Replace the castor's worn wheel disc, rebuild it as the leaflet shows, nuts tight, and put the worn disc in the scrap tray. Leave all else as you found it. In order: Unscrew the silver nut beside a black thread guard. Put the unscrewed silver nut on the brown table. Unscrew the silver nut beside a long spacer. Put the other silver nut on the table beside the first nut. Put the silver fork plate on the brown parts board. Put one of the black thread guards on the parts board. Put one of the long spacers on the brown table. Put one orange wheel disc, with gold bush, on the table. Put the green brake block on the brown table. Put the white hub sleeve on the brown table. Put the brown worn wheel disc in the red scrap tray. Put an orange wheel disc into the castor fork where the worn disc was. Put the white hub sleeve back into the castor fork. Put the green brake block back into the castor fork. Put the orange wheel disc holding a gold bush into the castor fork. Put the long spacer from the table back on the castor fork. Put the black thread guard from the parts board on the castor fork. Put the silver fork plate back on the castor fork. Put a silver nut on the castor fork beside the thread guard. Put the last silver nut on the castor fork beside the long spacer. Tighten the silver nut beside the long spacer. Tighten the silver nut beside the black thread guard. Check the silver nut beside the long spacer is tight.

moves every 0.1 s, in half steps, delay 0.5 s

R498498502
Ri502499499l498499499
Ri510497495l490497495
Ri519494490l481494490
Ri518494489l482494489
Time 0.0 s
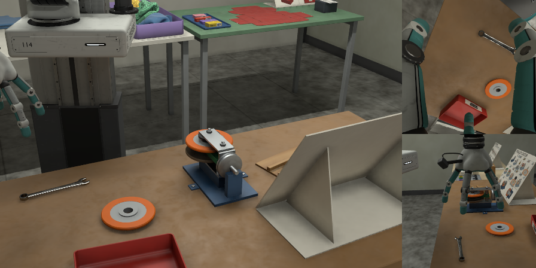C526 R394608482500600500600500503158t500410647i585472647m553573647r447573647l415472647e395476556

Ri517495487l483495487
Ri509497492l491497492
Ri509497492l491497492
hold
Ri504499496l496499496
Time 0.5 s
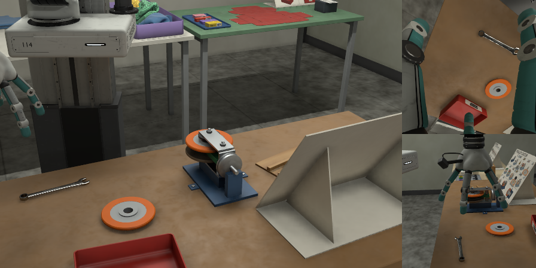C526 R394608482500600500600500503158t500410647i603466638m553573647r447573647l397466638e395476556

R503498505t500502501i501500499m499498501r501498501l499500499
R509498507t500507502i498501501m496495502r504495502l502501501
R521498509500498500500t500502500i500500499m499499500r501499500l500500499
R533500513500496500500t500507502i498500501m496495502r504495502l502500501
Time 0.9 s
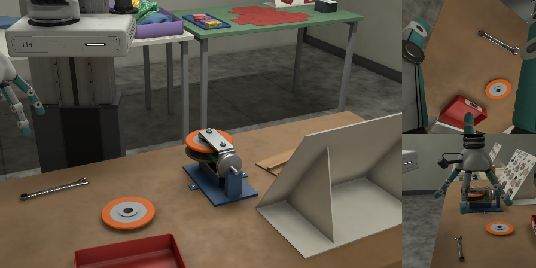C526 R394608482500600500600500503158t500410647i612464630m553573647r447573647l388464630e395476556

R548502521500494500500t500498499i502499499m501501499r499501499l498499499
R561502529500494500500t500501500m499499500r501499500
R574500533498494500500t500511502i497501503m494492502r506492502l503501503
R584498536498492498500t500499499i499500500m501501499r499501499l501500500
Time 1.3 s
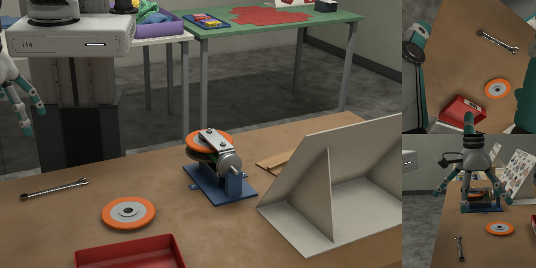C526 R396608483500600500600500503155t500415648i611464630m551570648r449570648l389464630e396475557

R589498539500490498500t500498498m500500498r500500498
R592498537500490498500t500503500i502500498m499498500r501498500l498500498
R594498536500492498500t500518502i500501500m491488503r509488503l500501500
R594498538500492498500t500500499i504499496m500500499r500500499l496499496
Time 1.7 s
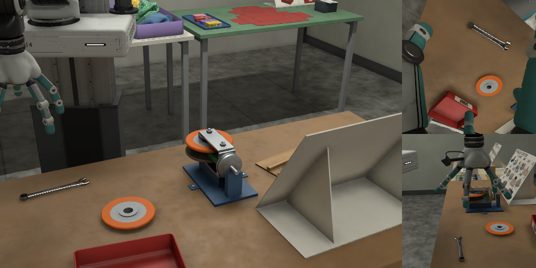C526 R409609488499600500600501508148t500419649i612463630m549567648r451567648l388463630e400474560

R593500541500490498500t500498499m501501499r499501499
R593500545500490498500t500502500i503499497m499499500r501499500l497499497
R591502545500490498500t500498499i506498495m502502499r498502499l494498495
R589506545500490498500t500501499i505498495m500500499r500500499l495498495
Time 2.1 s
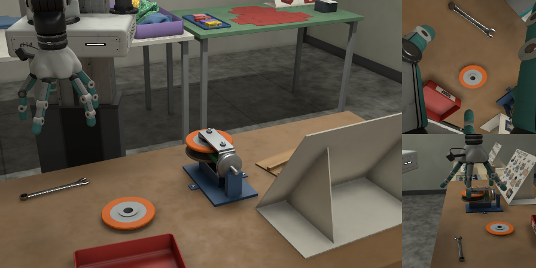C526 R430609496500600499599500514137t500425649i607465634m546563649r454563649l393465634e407473563

R589508543500490498500t500506500i503499497m497496500r503496500l497499497
R587508543500492498500t500499499i504499496m500500499r500500499l496499496
R579510541502492498500t500499499
R569508538500492498500t500502500i504499497m499499500r501499500l496499497
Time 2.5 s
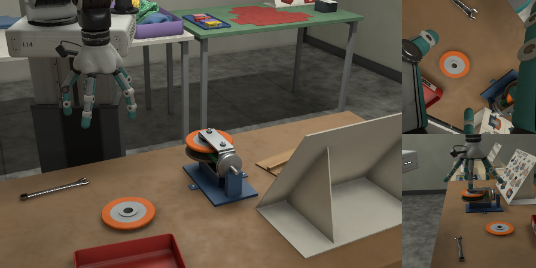C526 R450609505500600499598501522135t500426648i607465634m545562648r455562648l393465634e413473566

R556508534500494498500t500499499i504498496m500500499r500500499l496498496
R545506527500496498500t500501500m499499500r501499500
R531506521500496498500t500509500i500500499m495494501r505494501l500499500
R518504515t500499500i501500499m499499500r501499500l499500499
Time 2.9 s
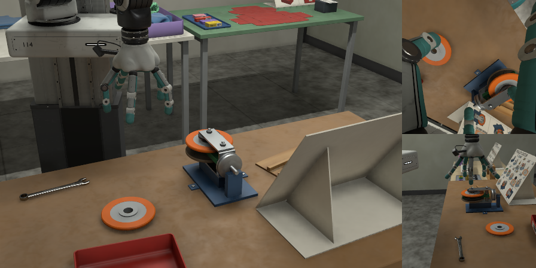C526 R469612514500600500596501528135t500426647i608465633m545562647r455562647l392465633e422475566

R509500509t500501500m498498500r502498500
Rt500495499m501502499r499502499
hold
hold
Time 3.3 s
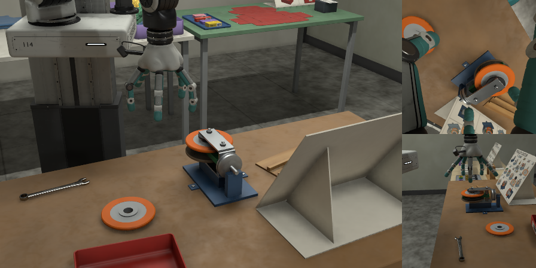C526 R480614519500600499595500532129t500429647i611464630m543560647r457560647l388463630e427477567

Rt500499500
hold
hold
R495498503
hold
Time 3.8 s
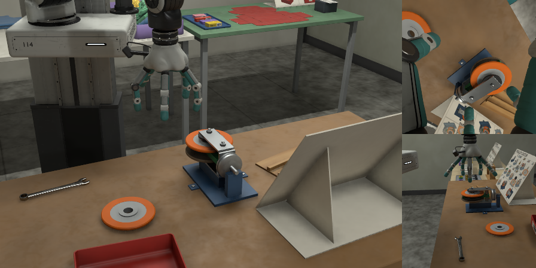C526 R481614520501600500595500532131t500426646i613464629m543560647r457560647l388464629e427477567

R496496501
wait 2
R499500504t500503500m499498500r501498500
R503500505500498500500t500506500m497495500r503495500
R509502505m495493500r505493500
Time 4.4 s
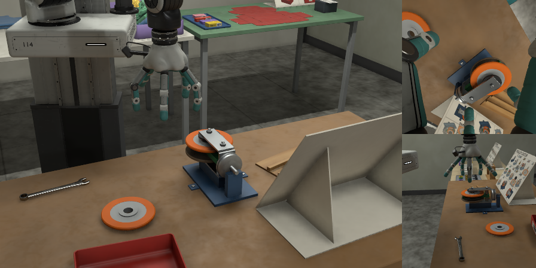C526 R481614521501600500595500532131t500426646i613464629m543560647r457560647l388464629e427477567

R515504506500498500500t500505500m497495500r503495500
R523504511500498500500t500506500m496495500r504495500
R528502516500496500500t500508500m496495500r504495500
R534502519t500508500m495493500r505493500
R540504516500496500500t500507500m494492500r506492500
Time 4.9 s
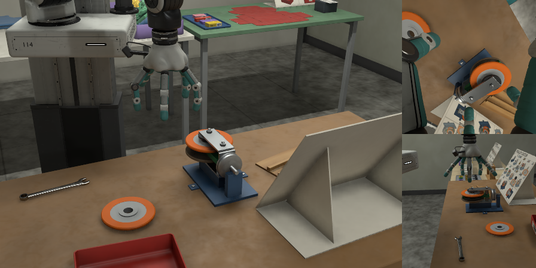C526 R482614521500600500594500533123t500430646i613464629m541557647r459557647l388464629e428477567

R550508515500496500500t500506500m494491500r506491500
R557510514500496500500t500506500m494491500r506491500
R554518516500496500500t500508501m493491499r507491499
R550524517500496498500t500510500m494491495r506491495
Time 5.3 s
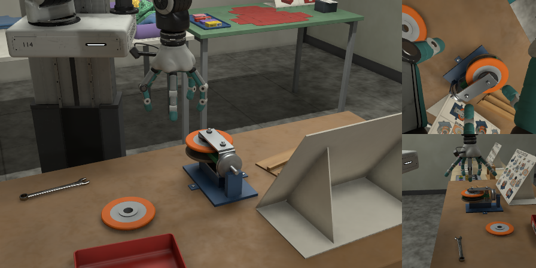C526 R487615523500600500594500535107t500439646i613464629m536550647r464550647l388464629e432479567

R540530514500496498500t500511496m493491491r507491491
R529534512t500511492m496494493r504494493
R517534508500498498500t500510489m497496494r503496494
R507532507500496498500t500510490m497496494r503496494
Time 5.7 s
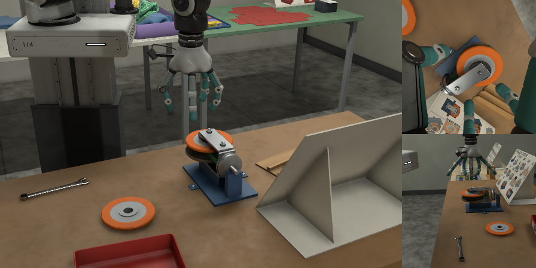C526 R499617526499600500593501537085t500447646i613464629m529540647r471540647l388464629e439483566

R501526504t500510494m495494495r505494495
R499520504500498500500t500508497m497496497r503496497
R500514502m496495499r504495499
R498510502t500504500m497495500r503495500
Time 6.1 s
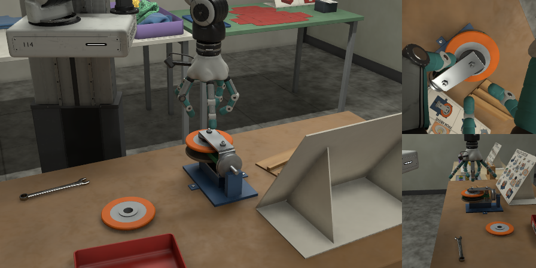C526 R507624529500600500592500539058t500461641i613464629m521529638r479529638l388464629e446489565

Rt500503500m497496500r503496500
Rt500504500m497496500r503496500
Rt500503499m499499499r501499499
Rt500509495i497501503m496494495r504494495l503501503
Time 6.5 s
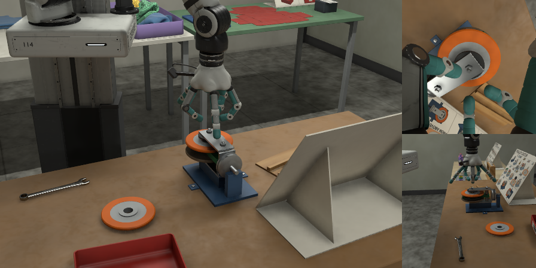C526 R508630530500600500591500541041t500473633i613464629m517524633r483524633l388464629e449491564

Rt500502500i501500500m498497500r502498500l499500500
R498502502t500499500i500499500m499499500r501499500l500500499
R498508502t500503498i498500502m497496498r503496498l502500501
R498516502t500501502i500500499m500499501r500499501l499499499
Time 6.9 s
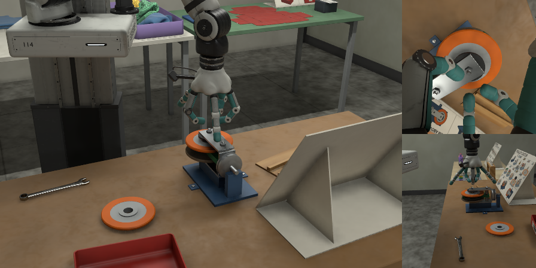C526 R508631530500600500591500541030t500477632i613464629m514519633r486519633l388464629e449492563

R498524502t500501500i500500499m499499500r500499500l497499497
R498524502t500506497i498501502m496495497r504495497l498500499
R498520502t500501501i502500499m499499501r501499501l498499498
Rt500503499i499500501m499498499r502498499l500500499
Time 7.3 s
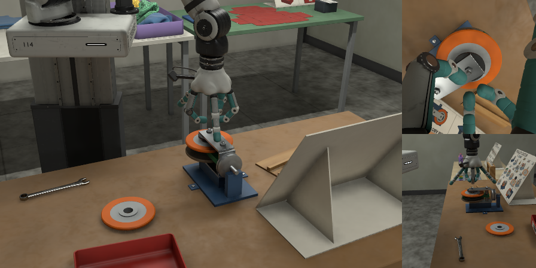C526 R508632530500600500591500541023t500480631i612463630m511516631r489516631l389464631e450492563

R498502502t500497503i501500498m502502503r498502503l498499498
hold
Rr499501502
R498498500i501500500
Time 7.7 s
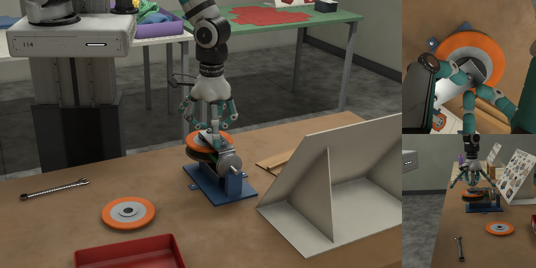C526 R508637530500600500591500541013t500486629i611464631m509512630r491512630l389464631e452495562

R498500500i499500501
R498502500i500499500
R498504502
R498502502i501500499
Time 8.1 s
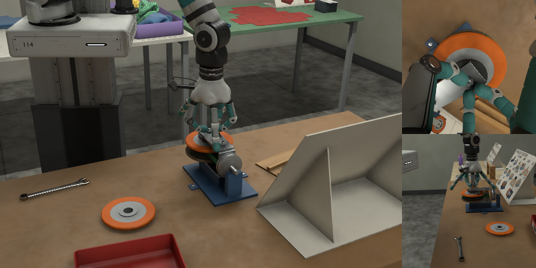C526 R508638530500600500591500541017t500484632i611464630m510513632r490513632l388463630e452495562

R500502502
R500502502
R498504502
R498506502
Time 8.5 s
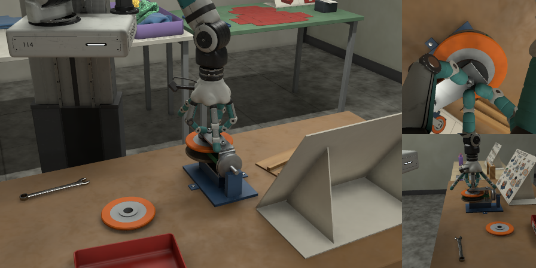C526 R508638529500600500591500541017t500483632i612463630m510514633r490514633l387463629e453496561

R498498502
hold
hold
hold
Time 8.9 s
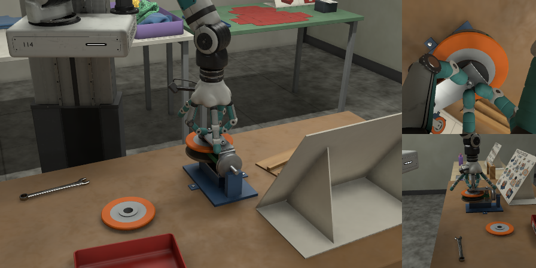C526 R508639529500600500591500541017t500483632i612464629m510513632r490513632l387463629e453496561

hold
hold
Rt500502500m498498500r501498500
Rt500505500m497496500r503496500
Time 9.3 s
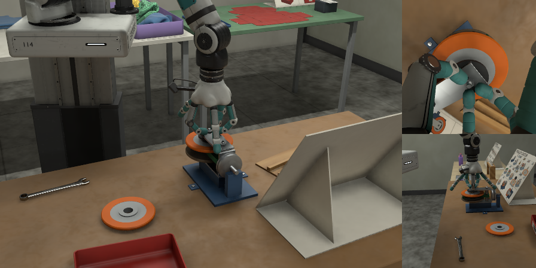C526 R508639529500600500591500541017t500483632i612464629m510513632r490513632l387463629e453496561

Rt500500501
Rt500499500m497496500r503496500
Rr503496500
R498498502m499500500r504496500
Rr504496500
Rr505495501
R496500501t500502499m497499498r502498498
R496500501t500504498i499500502m495497497r503497496l502501502
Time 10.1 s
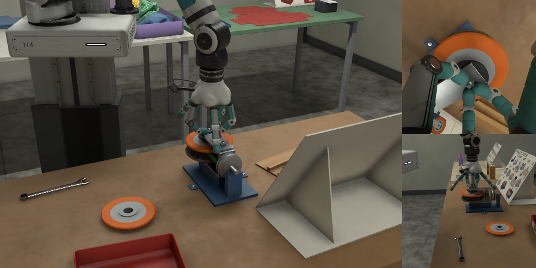C526 R508639529500600500591500541011t500483633i612464629m508510633r492509633l387463629e453496561

Rt500506496i496501504m494495495r504496494l506502505
R498498502i494502505m495496496l507502506
Ri494502505l506502505
Rt500503498i494502505m497497497r503498497l506502505
